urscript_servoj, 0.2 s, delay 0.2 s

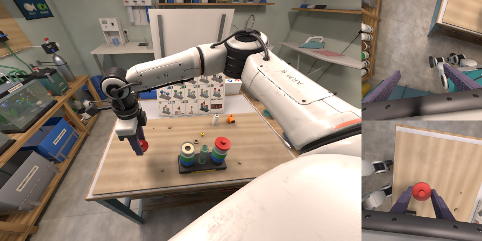R joints 102 17 -104 92 -79 79 6, 458 -35 975, 1 1 -100, 92 -39 1, 54. L joints 28 101 9 137 -54 106 -129, 231 335 1129, 0 0 -100, 0 -100 0, 128. Torso joints 403. Base. Head -29 44. Camera 142 -39 1375, 63 -34 -70, -48 -88 0
servoj([1.7809, 0.2964, -1.8149, 1.6040, -1.3844, 1.3753, 0.1003]) # right
rq_move(147) # right
servoj([0.4888, 1.7652, 0.1579, 2.3952, -0.9504, 1.8559, -2.2593]) # left
rq_move(0) # left
set_torso([0.403])
set_base([0.000, 0.000, 0.0000])
set_head([-0.5006, 0.7694])

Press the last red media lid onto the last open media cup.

servoj([1.8894, 0.5705, -1.7798, 1.9268, -1.3323, 1.4476, 0.1479]) # right
rq_move(167) # right
servoj([0.4869, 1.7678, 0.1597, 2.3965, -0.9503, 1.8545, -2.2593]) # left
